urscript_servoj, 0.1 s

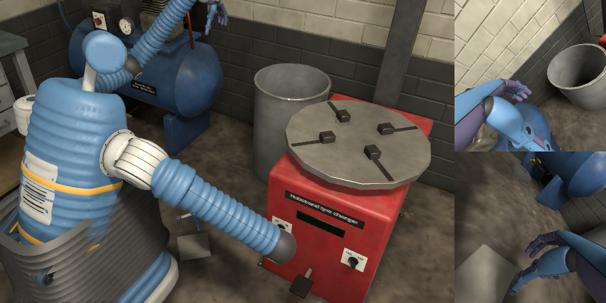R joints 57 52 -85 120 5 -45 51, 476 -135 135, -1 0 -100, 76 65 0, 66, tips 15 1 143, 24 82 142, 6 82 142, -9 32 71. L joints 109 9 -36 84 34 -115 39, 901 22 923, 0 0 -100, -100 0 0, 116, tips 15 27 139, 23 -111 142, 6 -111 142, -11 -112 137. Torso joints 30. Camera -512 -952 1584, 66 43 -62, 54 -84 -1
servoj([0.9887, 0.9123, -1.4897, 2.0870, 0.0902, -0.7805, 0.8842]) # right
rq_move(111) # right
set_thumb([0.015, 0.001, 0.143]) # right
set_index([0.024, 0.082, 0.142]) # right
set_middle([0.006, 0.082, 0.142]) # right
set_ring([-0.009, 0.032, 0.071]) # right
servoj([1.9090, 0.1488, -0.6360, 1.4718, 0.5880, -2.0145, 0.6819]) # left
rq_move(0) # left
set_thumb([0.015, 0.027, 0.139]) # left
set_index([0.023, -0.111, 0.142]) # left
set_middle([0.006, -0.111, 0.142]) # left
set_ring([-0.011, -0.112, 0.137]) # left
set_torso([0.030])

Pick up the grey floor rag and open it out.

servoj([0.9783, 0.8554, -1.5079, 2.0202, 0.0716, -0.7518, 0.8670]) # right
rq_move(110) # right
set_thumb([0.015, 0.000, 0.143]) # right
servoj([1.9081, 0.1491, -0.6361, 1.4720, 0.5880, -2.0142, 0.6821]) # left
